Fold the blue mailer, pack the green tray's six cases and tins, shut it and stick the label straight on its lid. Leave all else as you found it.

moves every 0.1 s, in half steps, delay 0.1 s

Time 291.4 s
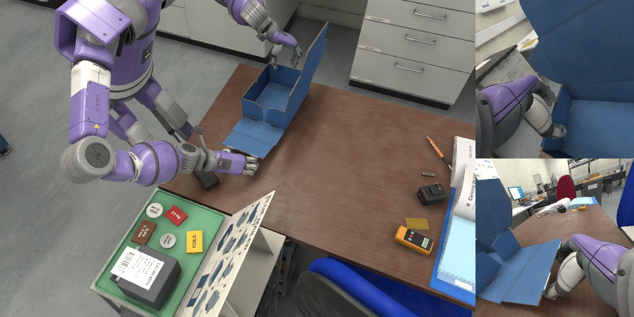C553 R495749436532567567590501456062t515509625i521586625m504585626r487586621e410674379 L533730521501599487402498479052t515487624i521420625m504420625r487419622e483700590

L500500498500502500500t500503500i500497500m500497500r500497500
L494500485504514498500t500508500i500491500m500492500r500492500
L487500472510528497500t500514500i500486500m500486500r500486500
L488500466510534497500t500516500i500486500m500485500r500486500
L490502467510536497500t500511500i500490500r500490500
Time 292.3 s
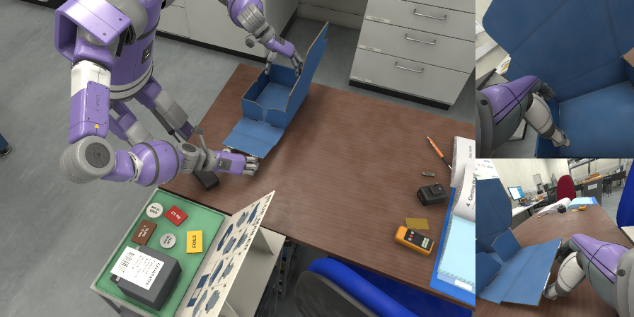C553 R495749436532567567590501456062t515509625i521585625m504585626r487586621e410674379 L530731511501600496401501515088t515505624i521402626m504402625r487401622e486699589

L491524475502538500500e507486509
L491526475502538500500
L491534477502536498500
L492542481500532498500
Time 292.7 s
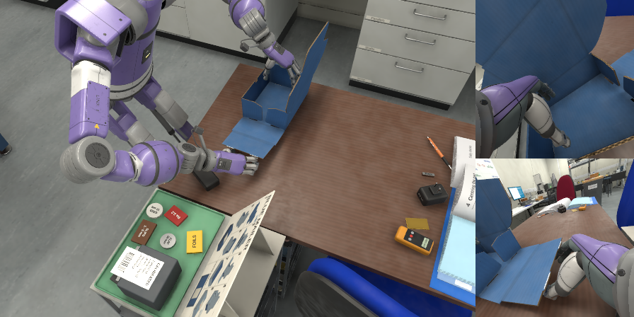C553 R495749436532567567590501456062t515509625i521585625m504585626r487586621e410674379 L528736505500600499410500544088t515505624i521402626m504402625r487401622e488697590

L493554487498524498500
L495558491496514498500
L496540496498508498500
hold
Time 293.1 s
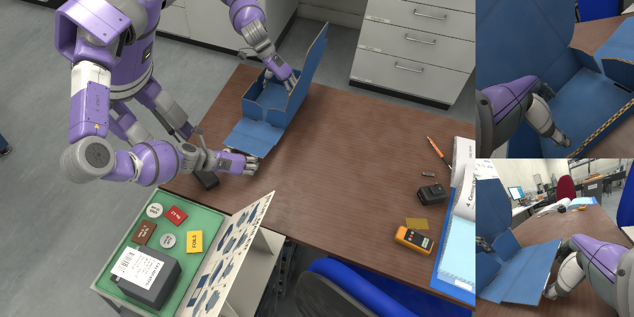C553 R495749436532567567590501456062t515509625i521585625m504585626r487586621e410674379 L527746502501600498418502557088t515505624i521402626m504402625r487401622e485699590

hold
L500500500
L500502500
L502512500
L502522500
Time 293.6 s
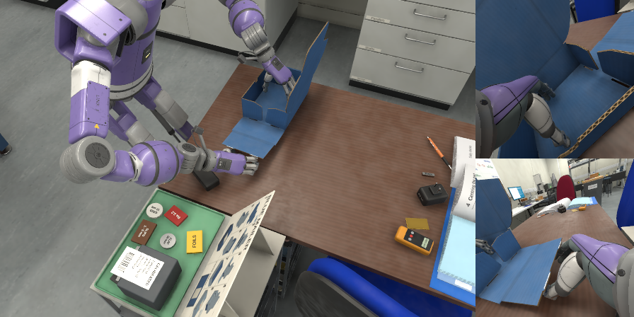C553 R495749436532567567590501456062t515509625i521585625m504585626r487586621e410674379 L526748502502600498419503558088t515505624i521402626m504402625r487401622e485699590

L500526500
Ri499500500 L500526500
L500528500
L500528502
